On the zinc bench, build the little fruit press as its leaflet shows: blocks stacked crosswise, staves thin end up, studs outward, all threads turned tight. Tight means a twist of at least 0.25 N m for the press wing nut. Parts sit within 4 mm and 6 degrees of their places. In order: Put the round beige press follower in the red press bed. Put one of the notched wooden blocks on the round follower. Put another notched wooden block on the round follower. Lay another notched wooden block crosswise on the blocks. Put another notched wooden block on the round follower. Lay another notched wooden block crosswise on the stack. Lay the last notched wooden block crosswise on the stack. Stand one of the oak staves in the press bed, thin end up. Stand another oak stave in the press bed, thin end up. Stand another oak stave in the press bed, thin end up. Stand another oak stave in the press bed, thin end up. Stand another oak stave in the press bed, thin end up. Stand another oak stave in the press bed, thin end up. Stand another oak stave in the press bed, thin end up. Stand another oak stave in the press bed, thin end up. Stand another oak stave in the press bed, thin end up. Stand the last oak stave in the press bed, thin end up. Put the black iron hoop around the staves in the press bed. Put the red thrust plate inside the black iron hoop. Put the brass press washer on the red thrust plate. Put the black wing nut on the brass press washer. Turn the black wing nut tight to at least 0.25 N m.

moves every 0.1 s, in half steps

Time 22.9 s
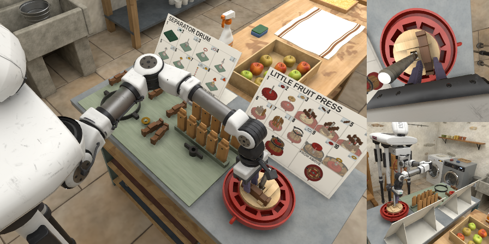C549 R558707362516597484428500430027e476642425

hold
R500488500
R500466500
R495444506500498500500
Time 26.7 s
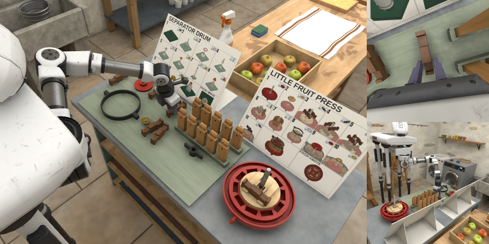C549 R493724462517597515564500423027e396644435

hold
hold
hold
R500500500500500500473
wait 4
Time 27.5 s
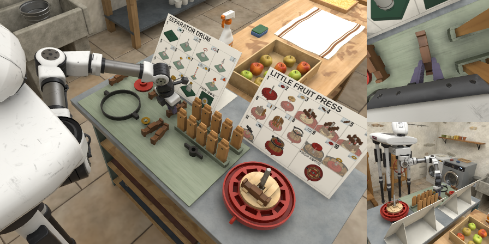C549 R493724462517597515564500423019e396645435

hold
R500488500
R500466500
R501436498500502500500
R502408497500508500500
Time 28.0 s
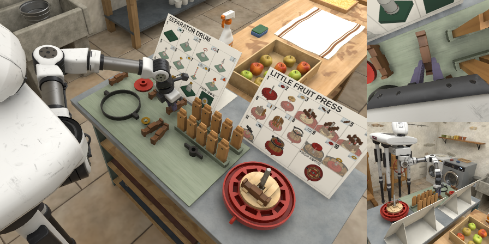C549 R493718462518597514563500423019e396641434

R507390490500520500500
R515380483499532502500e500460490
R528386468499538502500
R549404447500542500500
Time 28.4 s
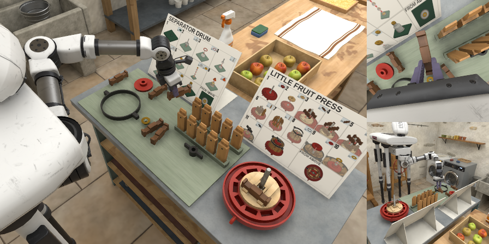C549 R496693458520597510546500411019e396632432

R567434425500542500500
R579470409500544500500
R586494402500544500500
R588500400498542499500
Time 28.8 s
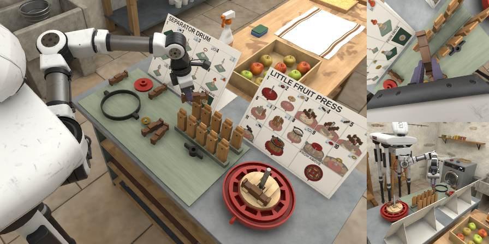C549 R511685440522597504516501401019e408629434

R588500400498542499500
R586500399500542500500
R586500399500542500500
R586500402498544499500
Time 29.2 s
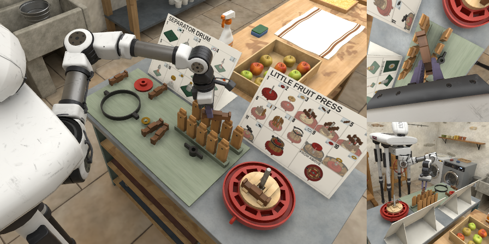C549 R530685419522598497485500401019e428629437

R586502402498544499500
R585504401500542500500
R585506401500542500500
R585510401498542499500
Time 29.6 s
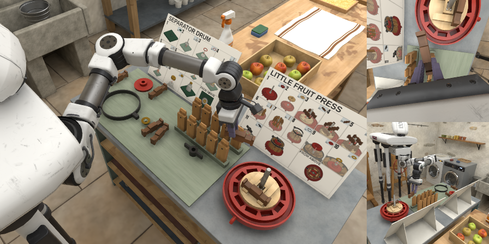C549 R548685398519598490455500411019e451631434

R584518402500542497500
R582528404501540498500
R571544416500532500500
R554560436498522499500
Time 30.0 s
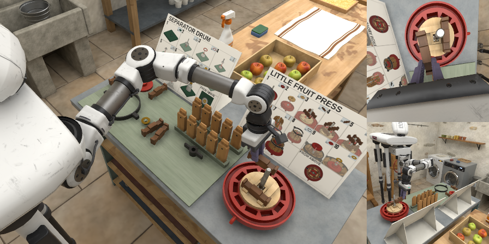C549 R563690379516598485433500426019e474637426

R533562462500512497500
R513550485
R504532498
R499514502
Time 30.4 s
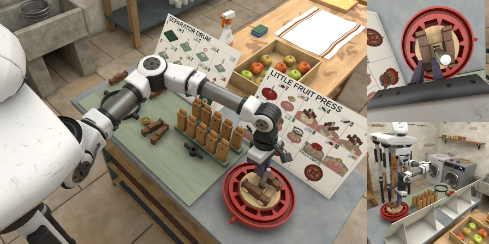C549 R569702372516597484428500431019e479642423

R499504502
hold
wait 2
R500502500
R498504499500498500500
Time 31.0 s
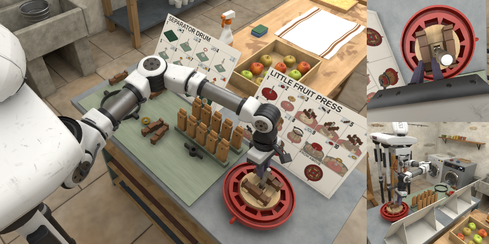C549 R569703372516597484428500431019e479643424

R498508499
R500510500
R500510500
R500508500
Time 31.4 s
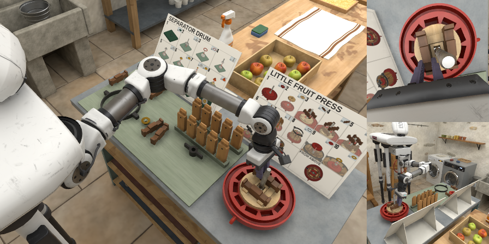C549 R569705372516597484429500430019e479643424

R500508500
R500510500
R500508500
hold
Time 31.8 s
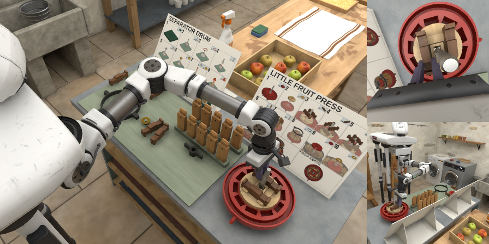C549 R569707372516597484428500430019e479644424

hold
R500500500500500500510
R500500500500500500508
hold
hold
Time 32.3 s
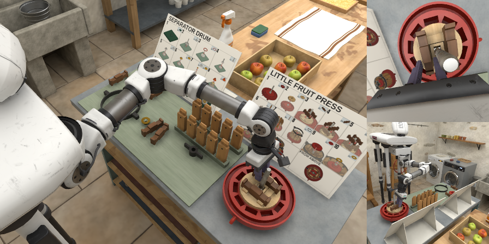C549 R569707372516597484428500430029e479644424

hold
hold
R500490500
R500470500
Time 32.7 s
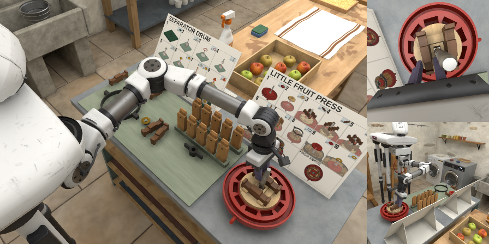C549 R569705372516597484428500430027e479644424

R492452507
R478444513500496500500
R452450529499486502500
R419464550500472500500
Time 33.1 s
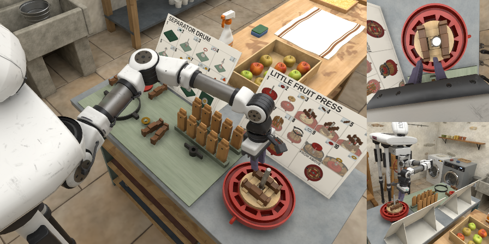C549 R562695377517597485434500425027e473638426

R398480562500462500500
R390492566500456500500
R390500566499452502500
R390504566499450502500
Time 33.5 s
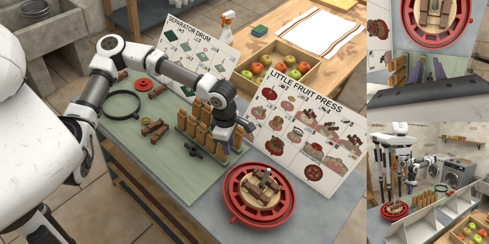C549 R539693391521597491461500408027e448632435

R389506567499450502500
R387508566499450502500
R387508566499450502500
R390508566500450500500e370494485
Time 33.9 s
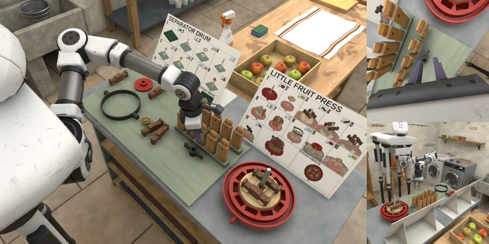C549 R515694405523597499497499400027e420628436

R390510566502450501500
R389512567500450503500
R389516567499450502500
R390520566500450500500
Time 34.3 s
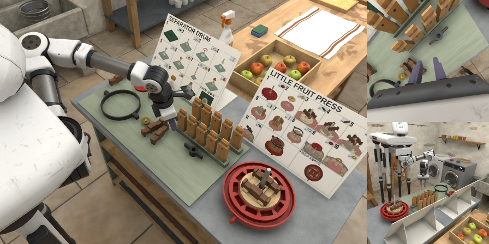C549 R492697420522597507534499406027e393628429

R391530564500452500500
R394540561499452502500
R408552554499458502500
R429566543502470501500
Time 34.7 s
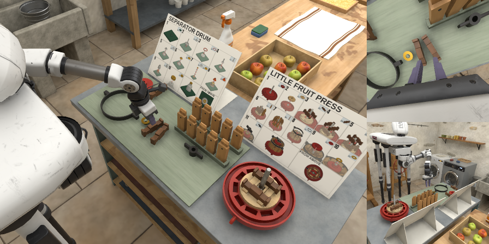C549 R471707432518597513562499421027e373631418

R456568527502484501500
R482556514
R498536506
R502516501
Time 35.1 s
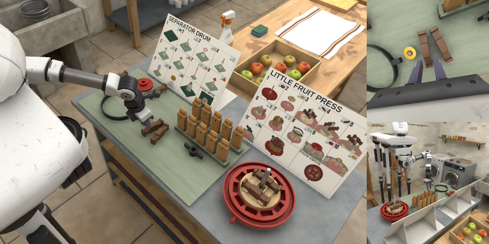C549 R467717435517597514565500424027e370636417

hold
R500498500500498500500
hold
hold
hold
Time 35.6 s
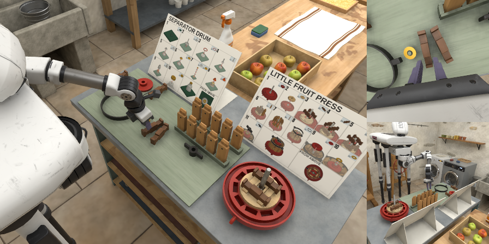C549 R467717435517597515566500425027e370636418

R502518504
R505534506
R507536508
R505528504
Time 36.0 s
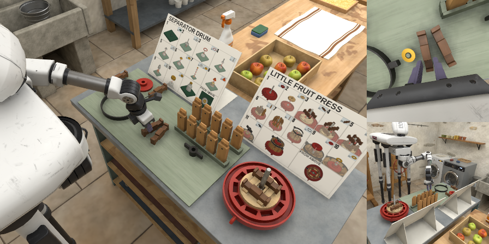C549 R468722436517597514566500425027e371639420

R502516501
hold
hold
R500500500
hold
hold
R500500500500500500473
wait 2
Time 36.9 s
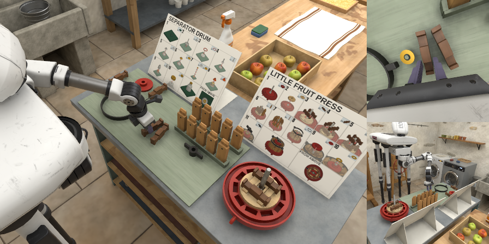C549 R468725436517597515566500425027e372640420

hold
hold
hold
R500488500
